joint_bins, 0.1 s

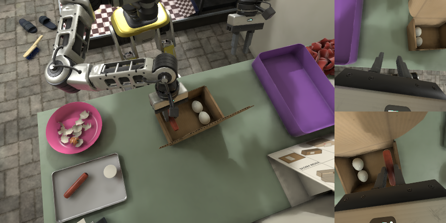R joints 82 30 -73 98 68 -97 63, 507 -104 921, 30 0 -95, 1 -100 1, 21. L joints 55 63 -32 138 73 -99 47, 391 228 981, 51 -13 -85, -25 -97 0, 36. Torso joints 331. Base. Camera 674 -220 1498, -30 18 -94, 41 91 4

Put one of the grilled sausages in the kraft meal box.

121 127 124 127 121 134 129 42 128 128 128 128 128 128 128 83 128 128 128 128
